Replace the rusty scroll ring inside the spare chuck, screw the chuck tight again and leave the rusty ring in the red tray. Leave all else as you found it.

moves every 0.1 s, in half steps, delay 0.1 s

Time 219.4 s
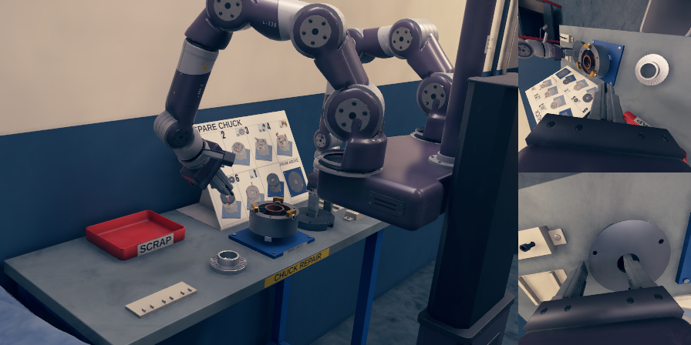C517 R554648628501600500433500426066e565523616 L487605551547571552452571447004e487502513

R501480499 L529494519
R501472499 L539494527
R500464497499500501500 L544492532
R499458493496500504494 L544490535
R490446487491500508500 L546490537
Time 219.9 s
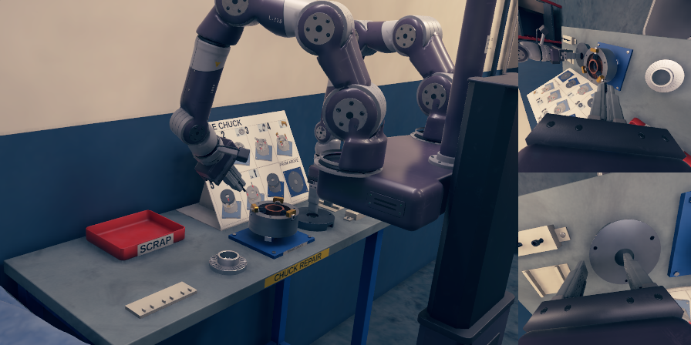C517 R554642627500600499433500426066e566518615 L495604558547571552452570447004e491499518

R482436481485500514488 L546490537
R474426475480500519500 L544490535
R467418471475500521493 L546490534
R465416469474500522500 L546492534
R464416468472500523493 L543490534
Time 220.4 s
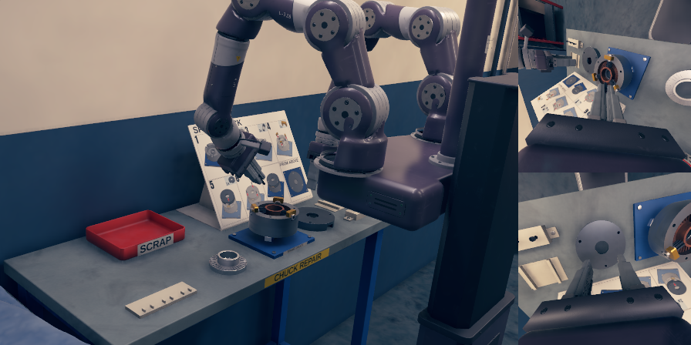C517 R547623622486598485434479428046e574505609 L506602568547571552452570447004e498496525

R464420465472500523500 L546490534
R462424459474500522495 L546490537
R457430452474500522500 L547490538
R453434445475500521494 L546490537501500499500
R451440442478498521500 L543492537
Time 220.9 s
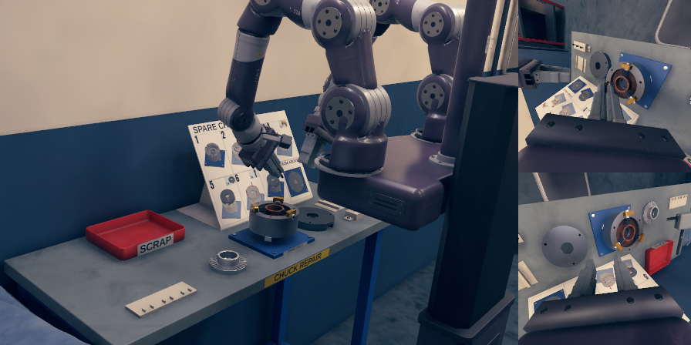C517 R537604612467588465441452436027e580496604 L518601577547571552452570447004e506494531

R448444442478498521495 L539494535
R448450442477500519500 L530494523
R453456445480500516500 L521496513
R460472452484500512500 L510496505
R469488461490500510500
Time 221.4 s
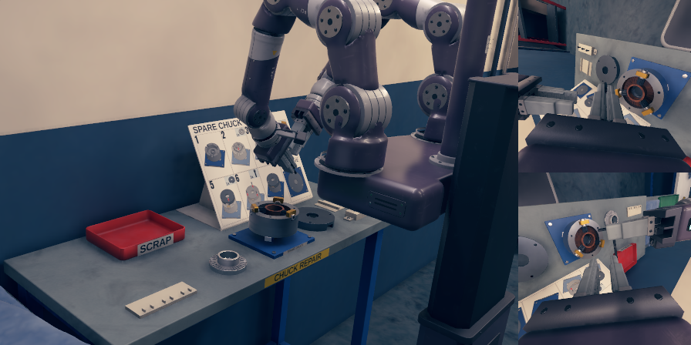C517 R524592598455574451450433445023e580493599 L526600584547571552452571447004e513494536

R478504471 L501498499
R485514478
R491514484
R495510489
hold
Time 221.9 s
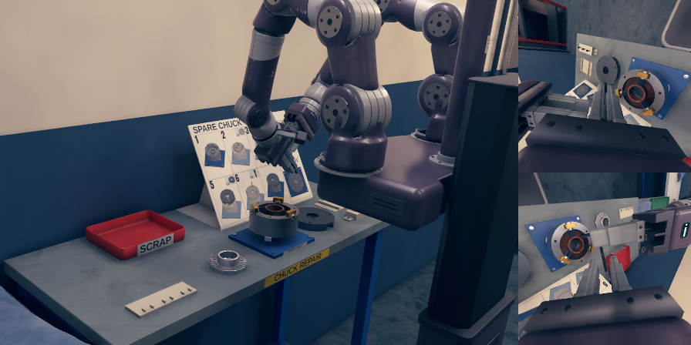C517 R519593592453571448452430447023e576495597 L526600584548571552453571448004e513494536

hold
R501500499
hold
hold
hold
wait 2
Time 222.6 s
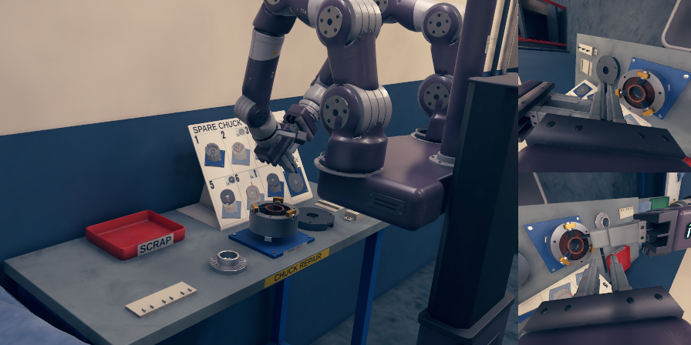C517 R518594592452571448452430448023e576496597 L526600584548571552453571448004e513494536

L500498497
R500498497
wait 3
R502500496
R500504494500500500503
R495510491
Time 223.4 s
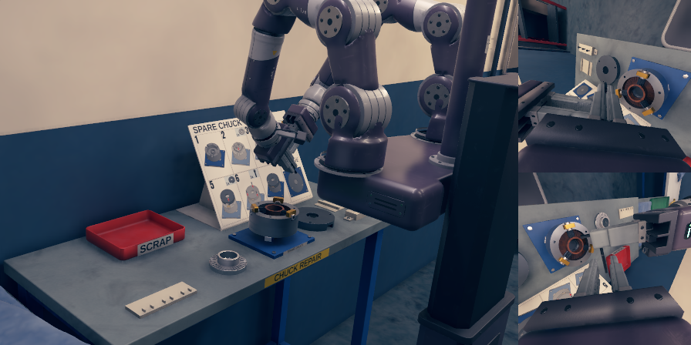C517 R518594591452571448452430448023e576496597 L526600584548571552453571448004e513494536

R492516488500500500496
R490518487
R490516487
R493510490
R496506493
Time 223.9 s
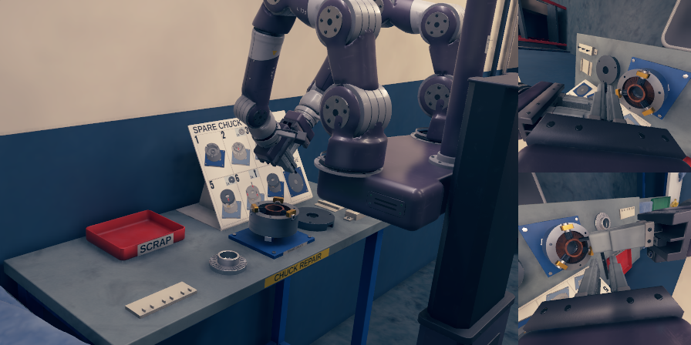C517 R516598589453571448452430448020e573499597 L526600584547571552453571448004e513494536

hold
hold
hold
R501498499500500500480
hold
hold
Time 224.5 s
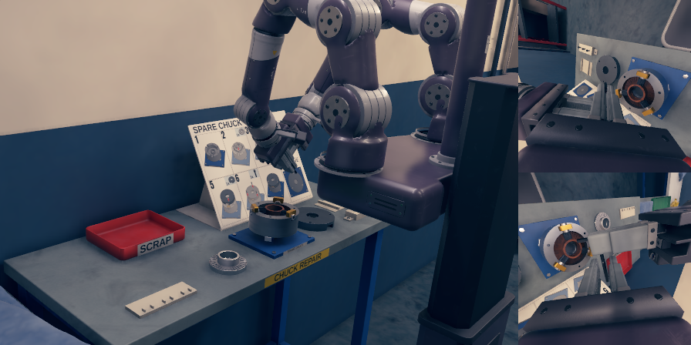C517 R515599588453571448452430448008e572499597 L526600584548571552453571448004e513494536

hold
hold
hold
L501500499500500500518
hold
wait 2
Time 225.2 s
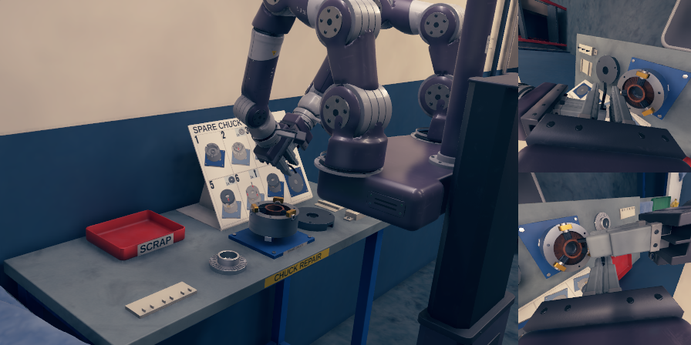C517 R515599588453571448452430448004e572499596 L526600584548571552453571448022e513494536

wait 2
L500494494
L496488490
L491482484499500501500
R503498500 L488482481496500504503
R508498506 L489490480490500510500
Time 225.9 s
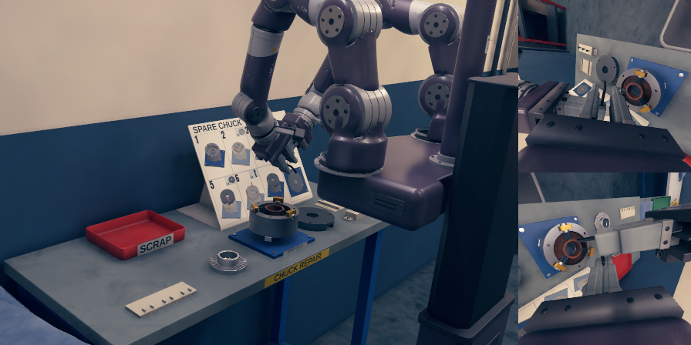C517 R515599588453571448452430448004e572499597 L524597582547571552452570447022e513492534

R517498515 L493498481483500516504
R529498531 L500510483478500521500
R538500543 L502516484474500525503
R542500551 L503520483471500525500
R544502552 L502520484471500525504
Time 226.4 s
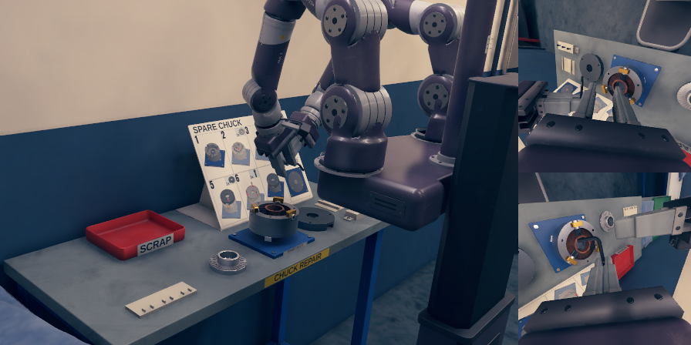C517 R521599595452571448452429448004e575499600 L523599577534586538442551436032e518486533

R544506552 L502522484471500525500
R544514549 L502524484472500526500
R544526544 L506532489474500525500
R544534538 L511542497475500523500
R544542532 L518556505478500521500
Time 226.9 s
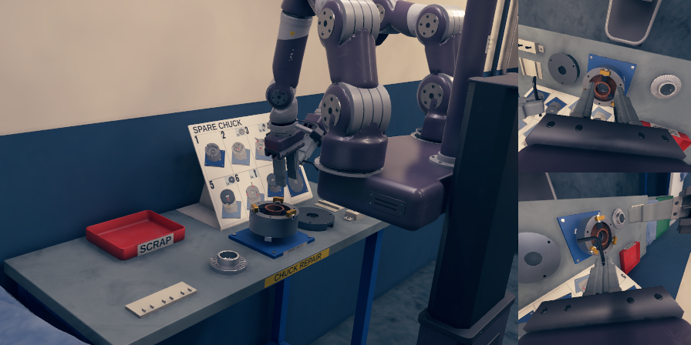C517 R533603608452571448452429448004e580502609 L523607574514598514434520427036e525484542

R543546531 L521564510481500518505
R543548528 L518560510485500514500
R542546527 L514550509490500510497
R532534519 L508538503
R520520509 L504526496
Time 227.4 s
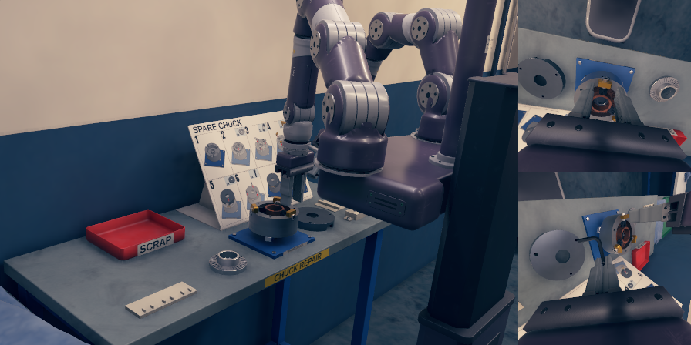C517 R544615617452570447452429448004e585512618 L528622577501600500432501426038e530495561

R508508503 L500516494
L499508496500500503500
R500500497500500500500
L501500499500500500500
R500498497
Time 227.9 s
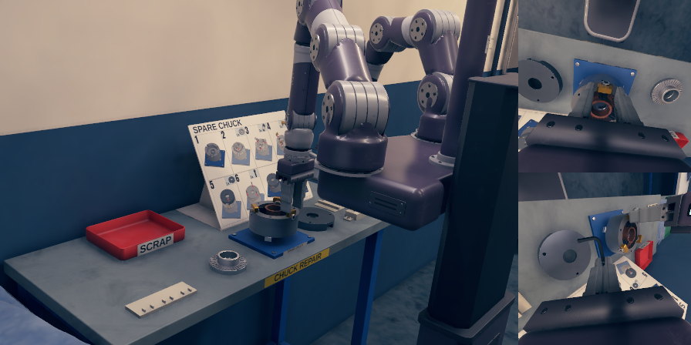C517 R545617618453571448452429448004e586514620 L528625577500600500433500426038e531499564

hold
hold
hold
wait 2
L499498496
R499498496
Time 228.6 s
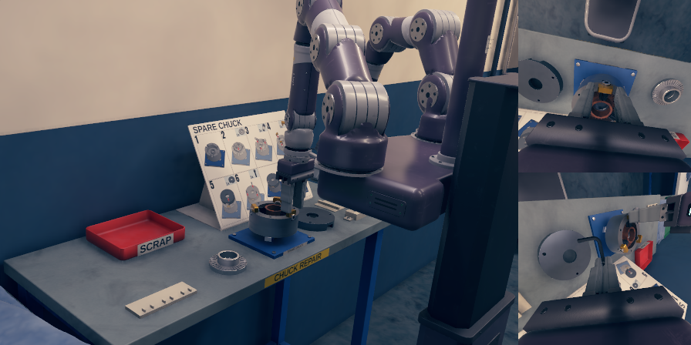C517 R545617618452571448452429448004e586514621 L528625577500600500433500426038e531499564

hold
hold
L500500497
hold
L499502499
L499506499500500500503
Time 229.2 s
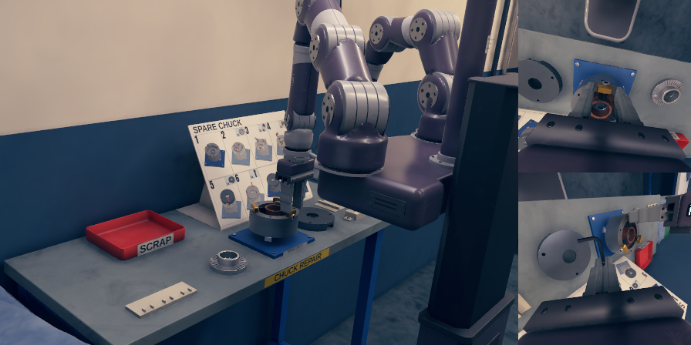C517 R545617618452571448452429448004e586514620 L528625577500600500433500426038e531499564

L497508497500500500503
L497508497500500500495
L499508499
L500508497
L500506497
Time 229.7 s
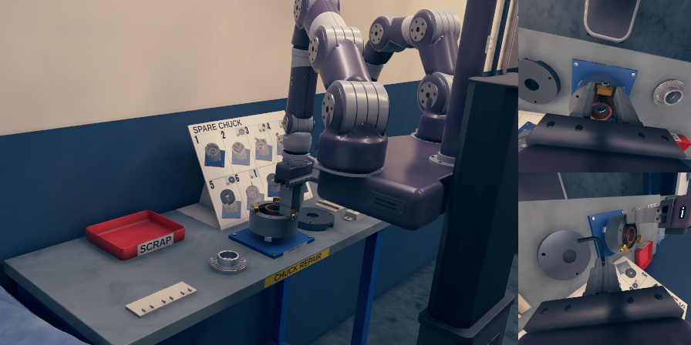C517 R545617618452571448452429448004e586514620 L527628577500600500433500426036e530501565

L500506497
hold
hold
hold
L500498497501500501495
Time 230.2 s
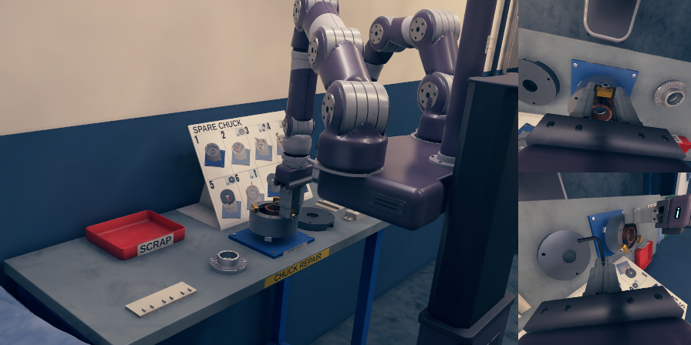C517 R545617618452571448452429448004e586514620 L527629577500600500433500426036e530503566

hold
L500498497500500500495
hold
L500500497500500500495
hold
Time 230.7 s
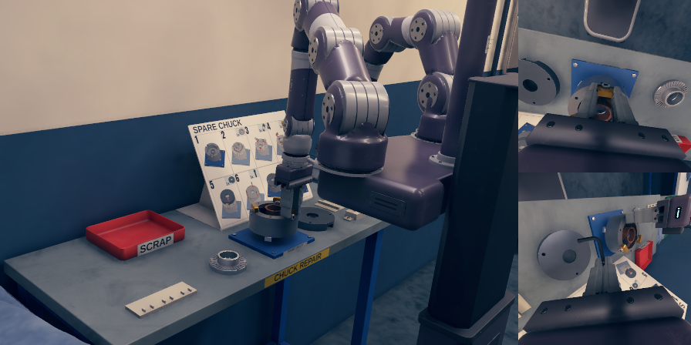C517 R545617618452571448452429448004e586514620 L527629577500600500433500426028e530502566

L500498497500500500495
L500498497500500500504
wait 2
L500496497
L500492497
L500492497
L500492497
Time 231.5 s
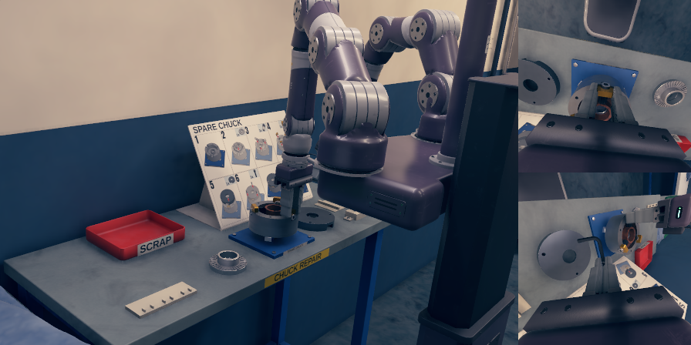C517 R545617618452571448452429448004e586514620 L527628577500600500433500426027e530502566

L500492497
L500490497
L500486497
L500482497
L500482497
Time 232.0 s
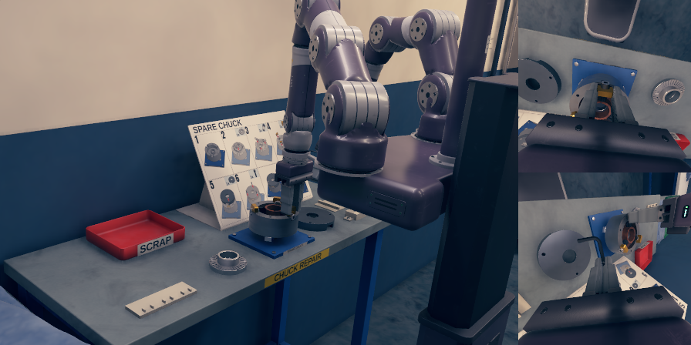C517 R545617618452571448452429448004e586514620 L527626577500600500433500426027e530500564

L502484496
L500488497
L500494497
hold
hold
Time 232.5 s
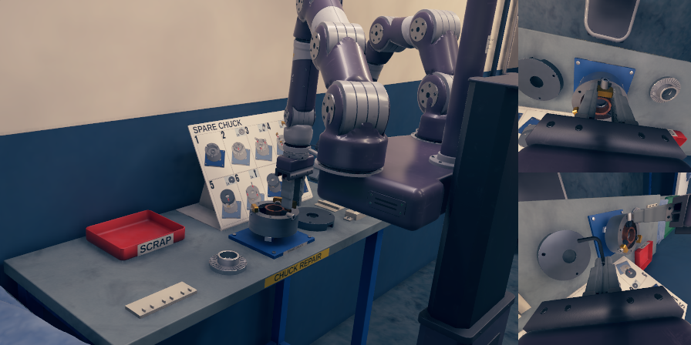C517 R545617618452571448452429448004e586514620 L527623577500600500433500426027e531497562

hold
L490494490e495498486
L476488484
L457482472
L440478463
L430484456
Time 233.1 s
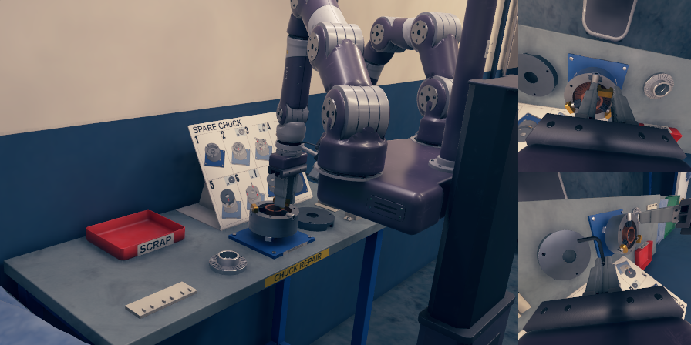C517 R545617618452571448452429448004e586514620 L521620573500600500433500426027e527495559

L429488451
L428492450
L426496451
L425498453
L424500451
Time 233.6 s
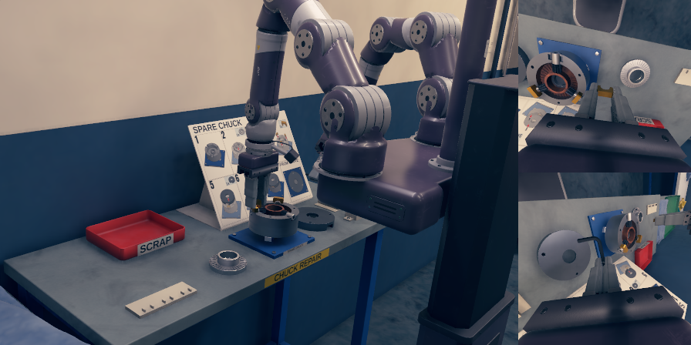C517 R545617617452571448452429448004e586514620 L502618562501600500433501426027e512493549

L424500451
L426502451
L431512453
R501498499 L436526456
L439538459
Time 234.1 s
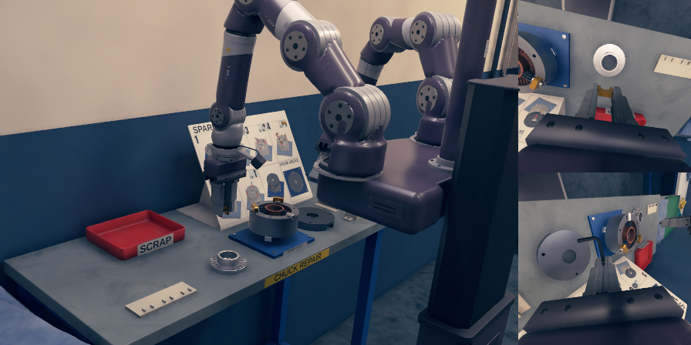C517 R545617617452571448452429448004e586514620 L483620550501600500433501426027e498494539

L439548462
L440554463
L442556464
L446558466
L453556468
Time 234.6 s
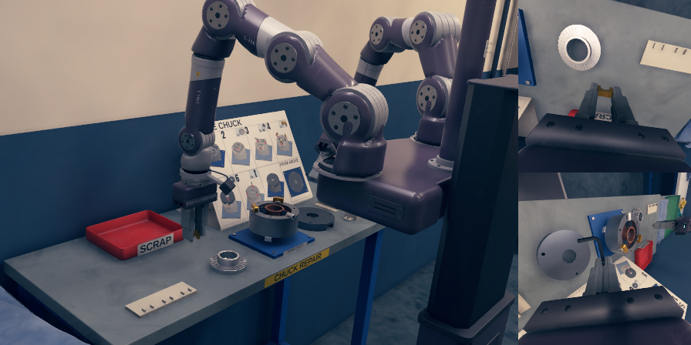C517 R545617617452571448452429448004e586514620 L468633541501600500433501426027e484507533

L465552475
L476544484
L487534493
L494526497
L500518500
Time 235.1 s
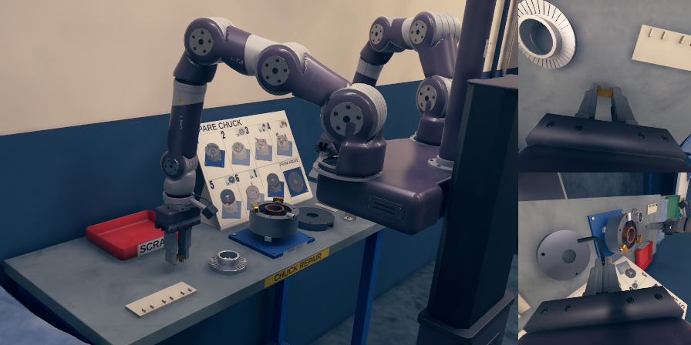C517 R545617617453571448452430448004e586514620 L461645536501600500433500426027e476519529

L503512500
L503506500
L501502499
L501500499
hold
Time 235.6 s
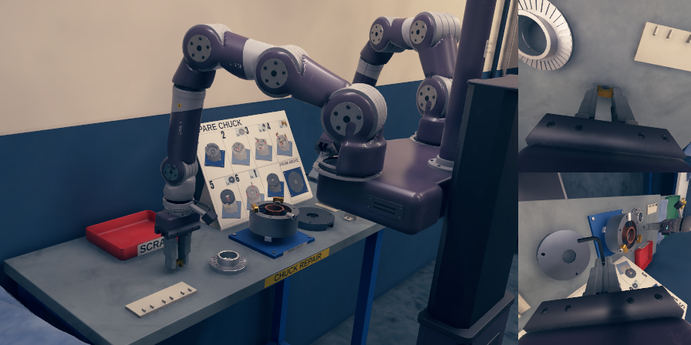C517 R545617617453571448452429448004e586514620 L461648536500600500433500426027e475522530

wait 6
L503498500
hold
hold
hold
L501500499
hold
L500500497
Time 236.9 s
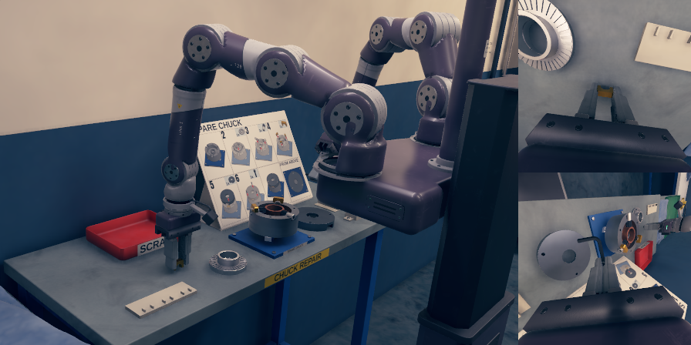C517 R545617617453571448452429448004e586514620 L461648536500600500433500426027e475523530

L500500497
L501500499
hold
hold
L501498499500500500515
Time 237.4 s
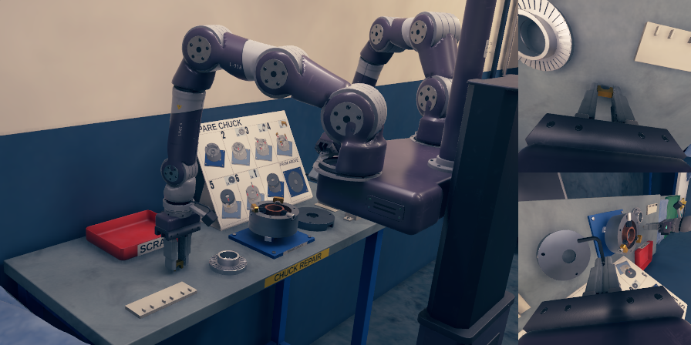C517 R545617617453571448452429448004e586514620 L461649536500600500433500426027e475523530

L501498499500500500510
hold
hold
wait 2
L503492497
L504484499
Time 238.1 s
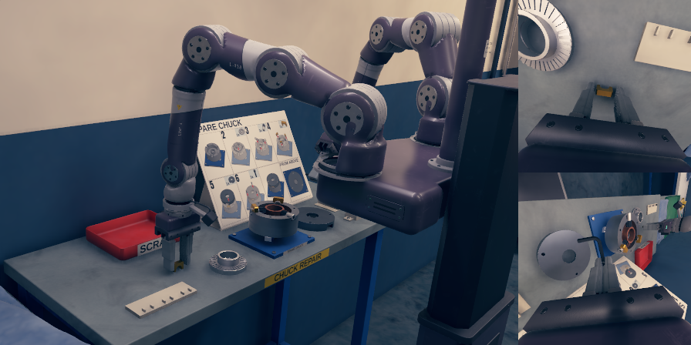C517 R545617617453571448452429448004e586514620 L461648536500600500433500426037e475523530

L506472503500496500500
L508460509500492500500
L516450517500486500500
L528446526500480500500
L537440536500474500500
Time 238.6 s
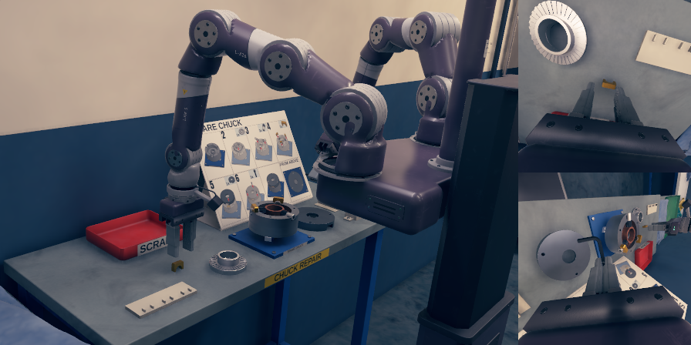C517 R545617617453571448452429448004e586514620 L463639539500600500438500421037e478516531

L540438542500470500500
L543438545501468499500
L543444545501466499500
L543454545501466499500
L544464546500466500500
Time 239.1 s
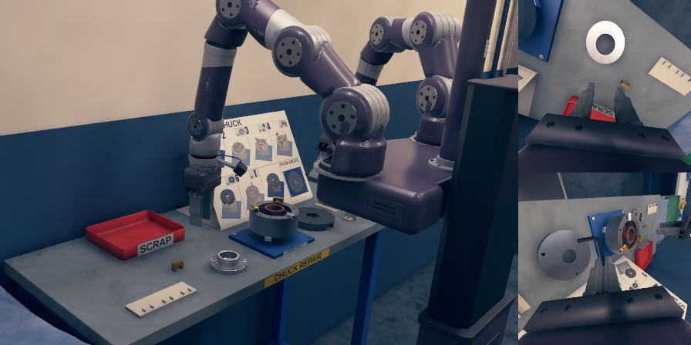C517 R545617617453571448452429448004e586514620 L473624550499600500463500407037e490502537

L548476548500466497500
L551488551500466497500
L551494551501466499500
L551496551500468500500
L550498549501468499500
